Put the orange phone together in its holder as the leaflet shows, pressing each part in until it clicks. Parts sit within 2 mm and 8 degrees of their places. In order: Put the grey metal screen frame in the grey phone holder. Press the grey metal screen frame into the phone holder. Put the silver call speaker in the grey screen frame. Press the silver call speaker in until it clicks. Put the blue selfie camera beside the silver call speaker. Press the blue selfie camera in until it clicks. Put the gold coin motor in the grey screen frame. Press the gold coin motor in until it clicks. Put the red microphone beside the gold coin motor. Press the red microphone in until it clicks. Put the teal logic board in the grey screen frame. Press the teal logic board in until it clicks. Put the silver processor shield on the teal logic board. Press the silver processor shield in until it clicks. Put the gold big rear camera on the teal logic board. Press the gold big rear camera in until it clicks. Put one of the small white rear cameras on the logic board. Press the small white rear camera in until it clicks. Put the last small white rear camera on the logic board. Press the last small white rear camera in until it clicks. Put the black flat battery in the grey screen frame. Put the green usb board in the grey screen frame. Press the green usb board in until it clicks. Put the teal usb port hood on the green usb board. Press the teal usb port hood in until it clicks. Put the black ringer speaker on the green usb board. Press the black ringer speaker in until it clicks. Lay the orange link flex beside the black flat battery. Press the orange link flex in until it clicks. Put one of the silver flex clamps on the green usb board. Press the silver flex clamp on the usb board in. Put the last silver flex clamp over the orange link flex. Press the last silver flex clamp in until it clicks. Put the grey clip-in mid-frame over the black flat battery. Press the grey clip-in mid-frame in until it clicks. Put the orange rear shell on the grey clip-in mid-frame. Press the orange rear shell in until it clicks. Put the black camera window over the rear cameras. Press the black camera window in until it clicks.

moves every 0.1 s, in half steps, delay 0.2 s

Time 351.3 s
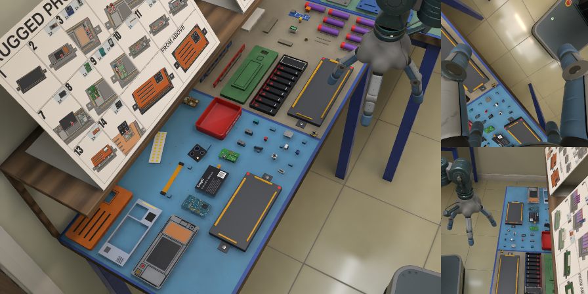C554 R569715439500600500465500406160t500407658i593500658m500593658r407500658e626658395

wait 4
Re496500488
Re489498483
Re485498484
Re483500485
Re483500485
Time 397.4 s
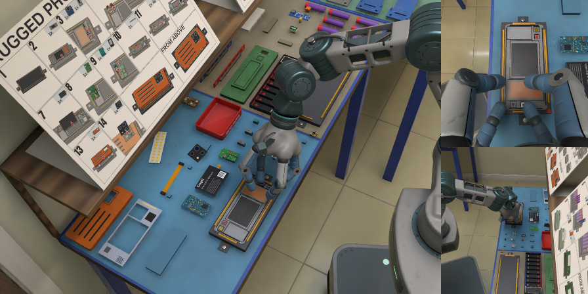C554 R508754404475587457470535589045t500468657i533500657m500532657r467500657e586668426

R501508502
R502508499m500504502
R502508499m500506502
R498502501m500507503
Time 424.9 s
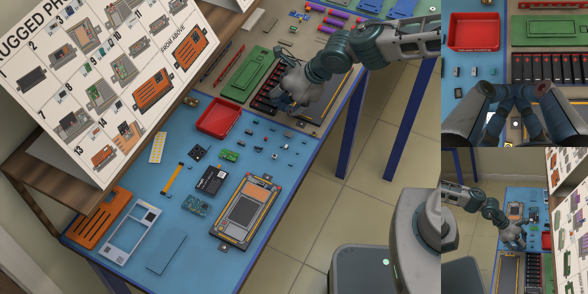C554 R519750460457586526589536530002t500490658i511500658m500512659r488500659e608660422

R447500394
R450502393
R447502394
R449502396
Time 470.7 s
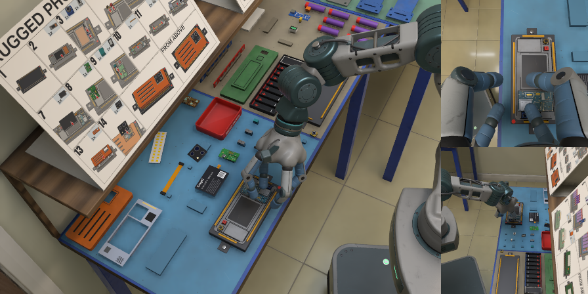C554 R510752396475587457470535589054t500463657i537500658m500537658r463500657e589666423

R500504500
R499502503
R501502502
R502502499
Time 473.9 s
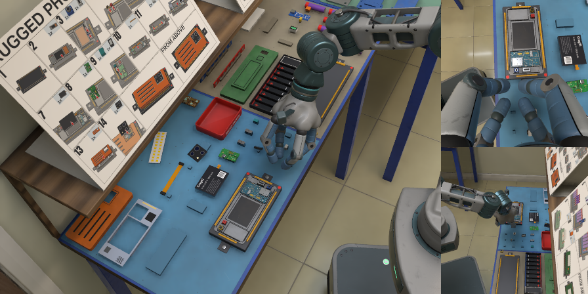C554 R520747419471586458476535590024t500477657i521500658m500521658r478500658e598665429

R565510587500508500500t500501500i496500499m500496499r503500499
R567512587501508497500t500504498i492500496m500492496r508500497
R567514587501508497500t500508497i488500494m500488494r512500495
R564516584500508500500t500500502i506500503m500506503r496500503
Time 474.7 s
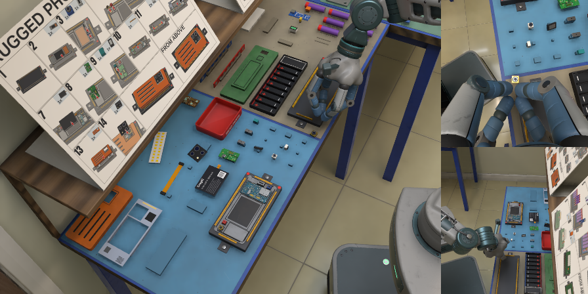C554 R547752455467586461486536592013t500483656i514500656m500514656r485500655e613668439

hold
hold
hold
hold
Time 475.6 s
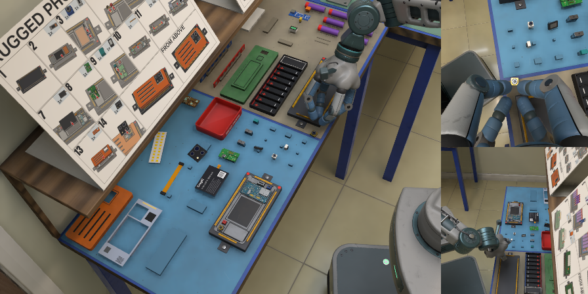C554 R544755451468587462486536592019t500481657i519500657m500519658r481500657e612668439

R496514495
R502508499
R500506500t500504500i496500500m500495500r505500500
hold
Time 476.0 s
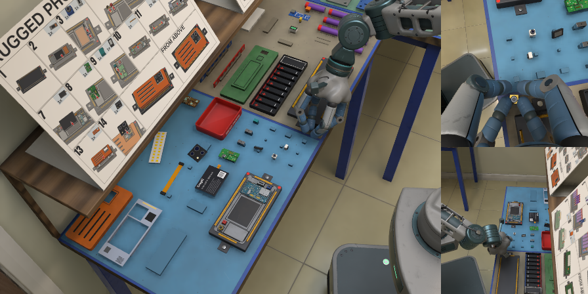C554 R540759447468587462486536592019t500481657i519500657m500519658r481500657e609669438

Rt500505500i496500500m500495500r505500500
Rt500505500i496500500m500494500r505500500
Rt500505500i496500500m500499499r501500499
Rt500505500i496500500
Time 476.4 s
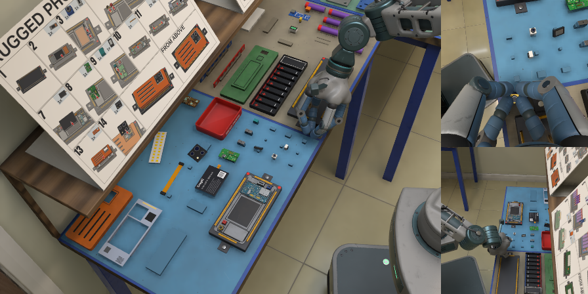C554 R540760447468587462486536592012t500485657i515500657m500516658r484500658e609669438

Rt500505500i495500500
Rt500505500i495500500
Ri494500500
Rt500503498i496500498m500497499r503500499
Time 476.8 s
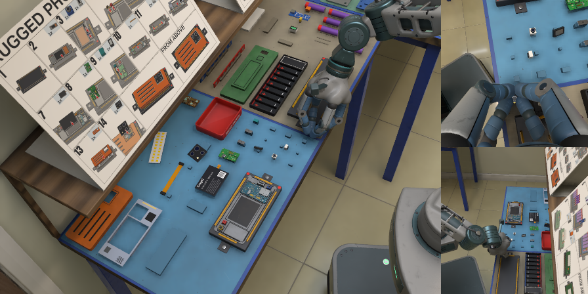C554 R540760447468587462486536592007t500490658i512500658m500516658r484500658e609669438

Rt500506496i491500495m500492497r508500497
Rt500508495i489500493m500490495r510500495
Rm500490495
Rr510500495
R500496500
R503490501
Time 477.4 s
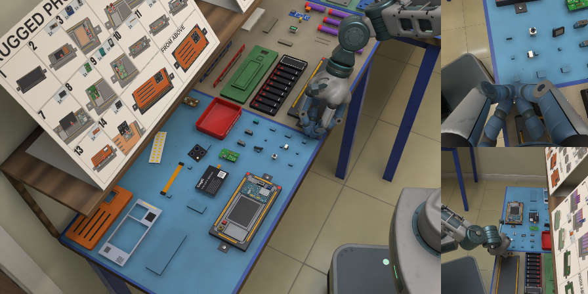C554 R540760447467587462486536592005t500491658i511500658m500516658r484500658e609669438

R508480508
R517472519
R535470542
R547472554
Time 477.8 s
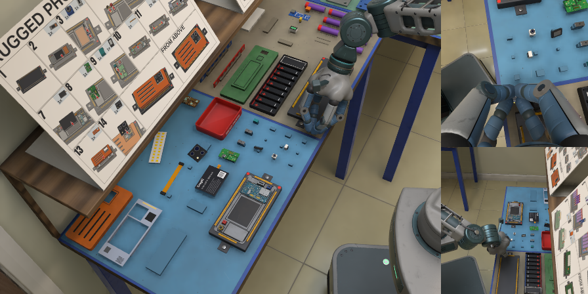C554 R541757448467587462486535593005t500492658i511500658m500516658r484500658e610669437

R534484540
hold
R500500500
hold
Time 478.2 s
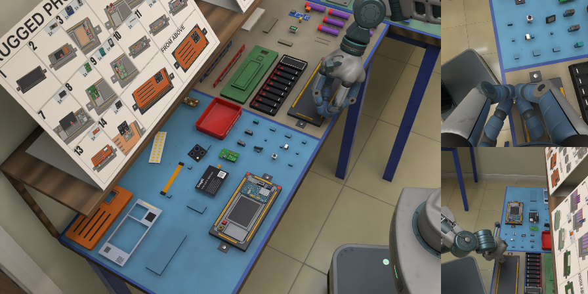C554 R549752457467586462486535593005t500492658i511500658m500516658r484500658e614668440

R497498497
R481496482500498500500
R463492464500496500500
R442488444500494500500
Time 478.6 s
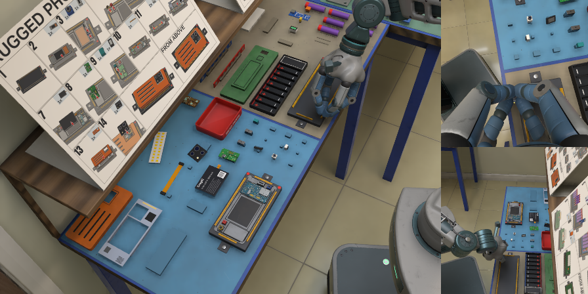C554 R548752456467587462486536592005t500492658i511500658m500516658r484500658e614668440

R427488431500492500500
R422492424500492500500e459498480
R422494424500492500500e456506484
R422494424500492500500
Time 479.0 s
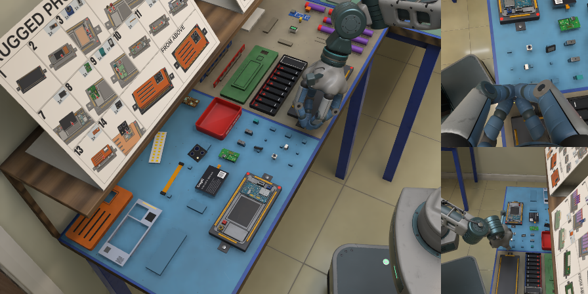C554 R535750443470587460482536592005t500492658i511500658m500516658r484500658e608667437

R422496424500492500500
R422500424501492502500
R422502424501492502500
R422506424498494501500
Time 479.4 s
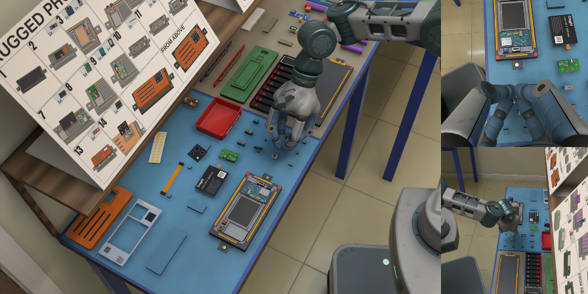C554 R518749427473587459476536590005t500492658i511500658m500516658r484500658e597668434

R424512428498494501500
R441514443501494502500
R460514463501496502500
R481508482
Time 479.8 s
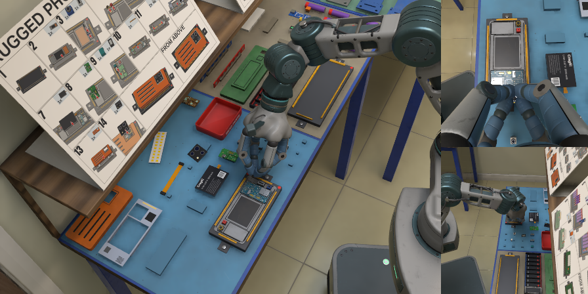C554 R501751411475587457471536589005t500492658i511500658m500516658r484500658e582670431

hold
hold
hold
hold
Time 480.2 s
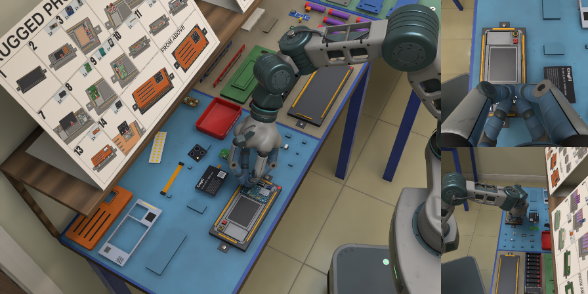C554 R497753407475587457470536588005t500492658i511500658m500516658r484500658e577671430

R503506501
R503512501
R500512500
R500508500
R500506500
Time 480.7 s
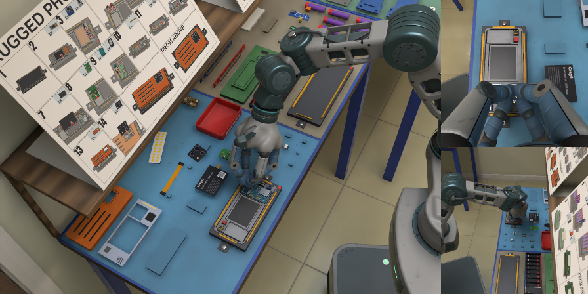C554 R498754408475587457470536589005t500492658i511500658m500516658r484500658e577671430

R500504500
R500504500
R500504500
R500504500
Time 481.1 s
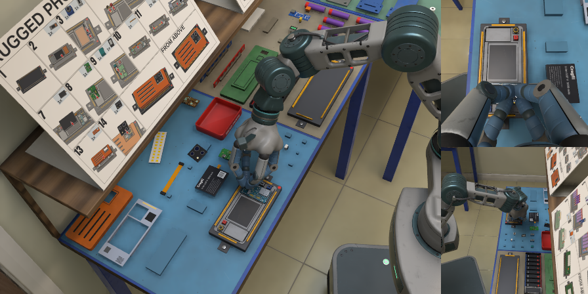C554 R498755408475587457470536588005t500492658i511500658m500516658r484500658e577671430

R502504499
hold
R501504497
R501506497
hold
R502502499t500503497i494500496m500493496r507500496e503510501
R502498499t500495499i502500498m500499498r501500498e504508500
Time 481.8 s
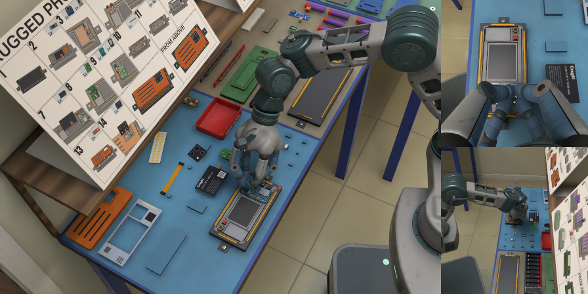C554 R498756408474586457470535589005t500492658i511500658m500516658r484500658e577671430

R502492499t500490500i508500500m500503500r497500500
R500486500t500492500i506500500m500502500r498500500
R500482500t500484500i516500500m500515500r486500500
R500480500t500485500i515500500m500515500r485500500
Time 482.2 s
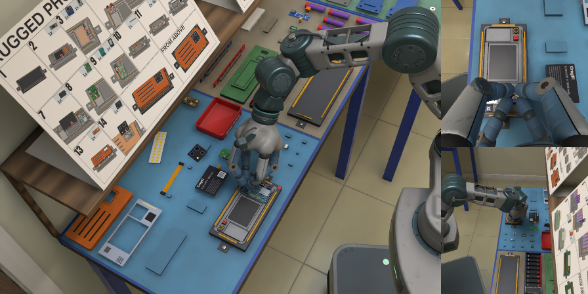C554 R498755408475587457470535589013t500485657i515500657m500517657r483500657e578672430

R500484500m500512500
R500490500i506500500m500505500
hold
R500498500
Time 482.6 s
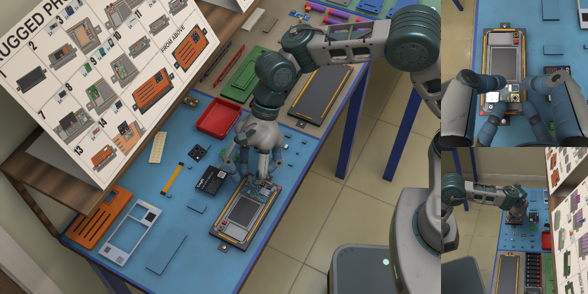C554 R498751408475587457470535589043t500469657i530500657m500531657r469500657e578671430

hold
hold
R476500499
R459500500
R467506499
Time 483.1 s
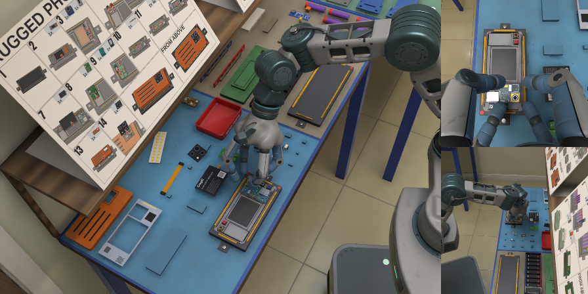C554 R498750408475587457470536589044t500468657i532500657m500532657r468500657e578671430

R489510500
R500510500
R500510500
hold
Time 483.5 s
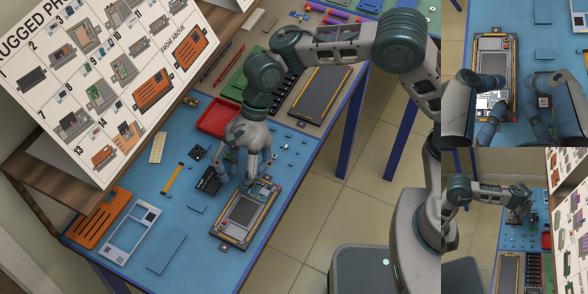C554 R492752408475587457470536588044t500468657i532500657m500532657r468500657e572673431

R499502503
R501502502
R502502499
Rr500500501
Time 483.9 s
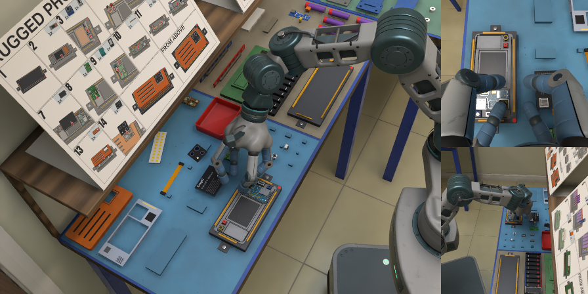C554 R492753408475587457470536588044t500468657i532500657m500532657r468500657e572673431

R499502498r499500501
hold
R500504500
R500506500r498500501
R499508503
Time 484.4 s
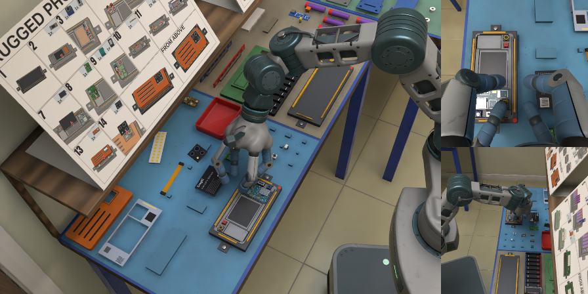C554 R492753408475587457470536589044t500468657i532500657m500532657r469500657e572673431

R498508501
Rr496500502
R494502502r495500502
R491498504r494500502
R494496507r494500502
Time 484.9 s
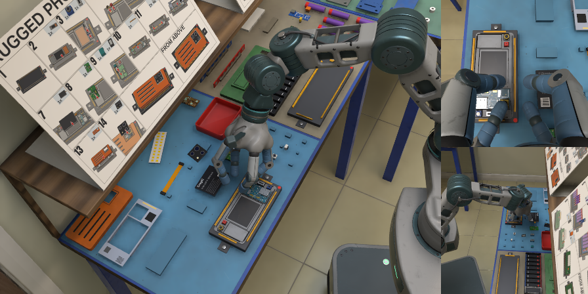C554 R492753408475587457470536588044t500468657i532500657m500532657r471500656e572673431

R500494506
R502490504
R504486498r499500500
R518478486r502500499
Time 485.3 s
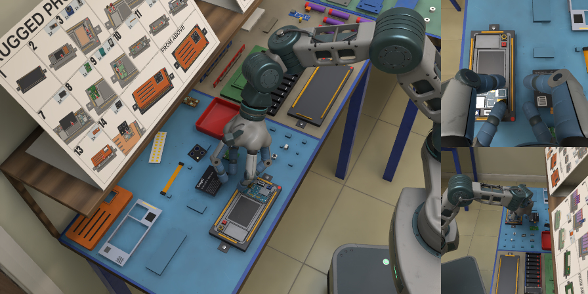C554 R492752409475587457470536589044t500468657i532500657m500532657r467500658e572673431

R530472474r503500499
R524480479
hold
hold
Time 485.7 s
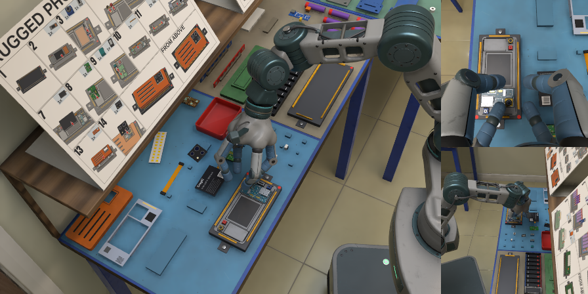C554 R495748406475586457470535589044t500468657i532500657m500532657r467500658e576670429

R512496519t500505500i494500500m500494500r506500500
R527490538t500511500i488500500m500488500r513500500
R543494560t500512500i488500500m500488500r512500500
R551502574t500506500i495500500m500494500r506500500e535502526
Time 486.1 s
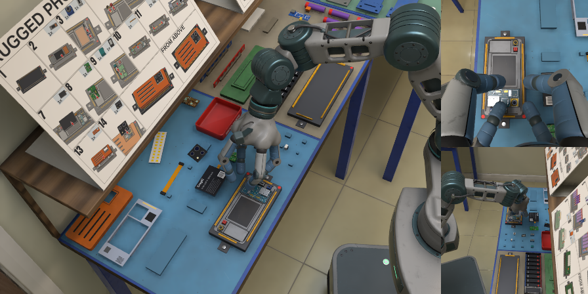C554 R497747407475587457470535589042t500469657i531500657m500531657r469500658e578670429

R554508581t500506498i491500496m500490496r510500496e537508530
R555512583t500504500i496500500m500496500r504500500e533510532
R553516580500498500500t500506498i490500496m500490496r510500496
R554520575t500512494i481500490m500482490r519500490
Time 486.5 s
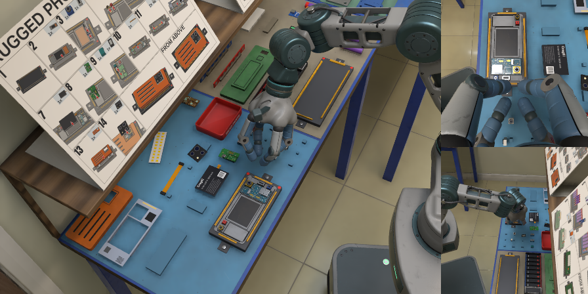C554 R508747422475586457470535589020t500480657i520500657m500519657r481500657e586670434

R541518561t500502499i498500499m500498499r503500499
R528516540t500504498i494500497m500493496r507500496
R512510519t500497502i503500502m500502502r498500502
Rt500502499i495500498m500495498r505500498
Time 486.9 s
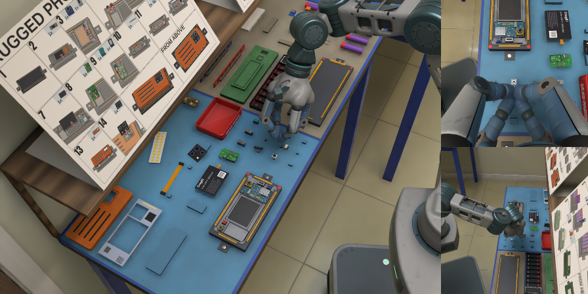C554 R519750438474586456469536588004t500488654i510500653m500511654r490500654e592671441

Rt500506497i490500495m500489494r511500494
R500500500t500497502i505500503m500504502r495500502
R499500498m500505503
R492506486r494500503
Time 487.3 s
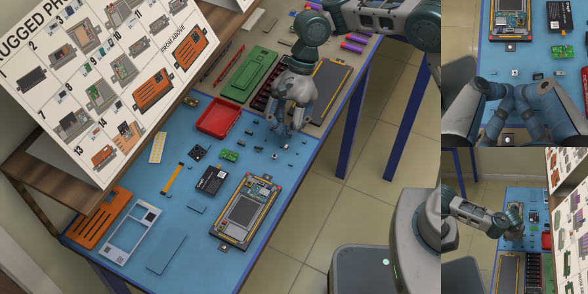C554 R520752440475586456469536588004t500488655i510500654m500511654r490500654e592672442

R482510473
R479512466502498499500
R481512465
R482516468
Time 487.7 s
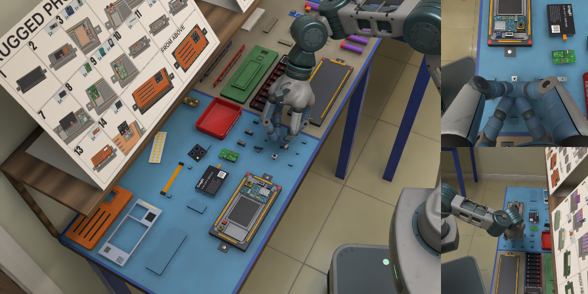C554 R518753436475587456469536588013t500484657i516500657m500516657r484500657e591672441

R485520474
R490518482
R498512494
R500508500
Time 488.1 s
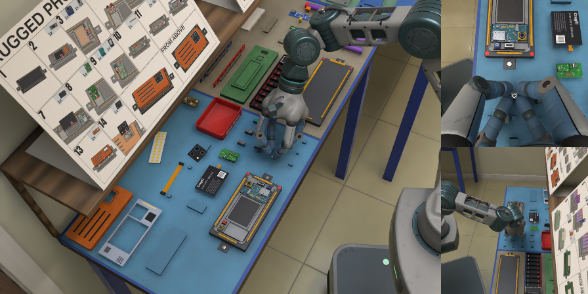C554 R514757430476587457469535588013t500484657i516500657m500516657r484500658e588672438

R500506500t500505500i495500500m500495500r505500500
R500504500498500501500
Rt500505500i495500500m500495500r505500500
Rt500505500i495500500m500499500r506500500
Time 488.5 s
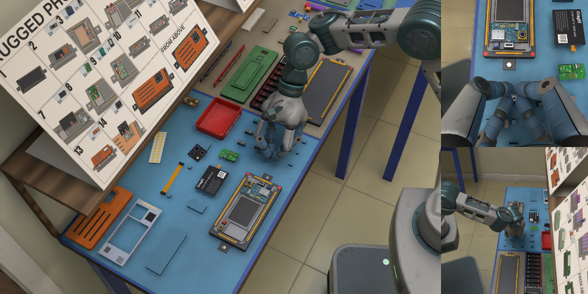C554 R514759430475587457469535588009t500486658i514500658m500514658r486500658e588672438

Rt500505500i494500500r501500500
Rt500506499i494500499m500500499r500500499
Rt500504497i495500496m500493497r507500496
Rt500506495i490500493m500489494r512500494
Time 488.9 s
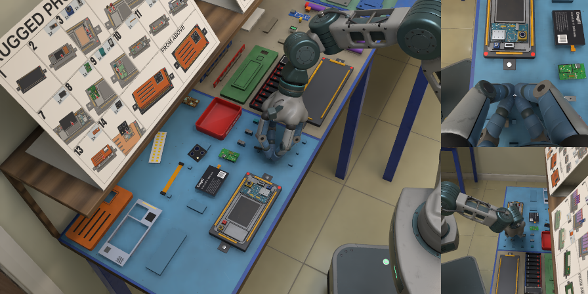C554 R514759430475586456468536588005t500489659i511500659m500513658r487500659e588672438

Rt500507495m500488494
hold
Rr512500494
hold
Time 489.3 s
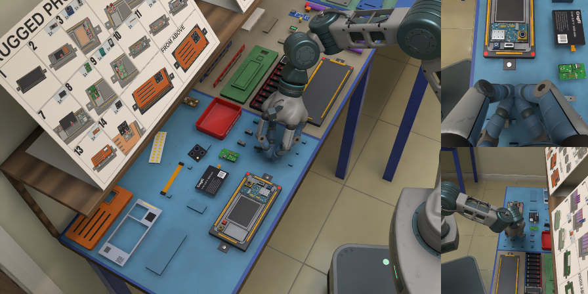C554 R514759430475586456469536588004t500490657i510500657m500513658r488500658e588672438

hold
R500496500
R501492502
R506482508502500499500
R510474519e512498503
R522470543e520504516
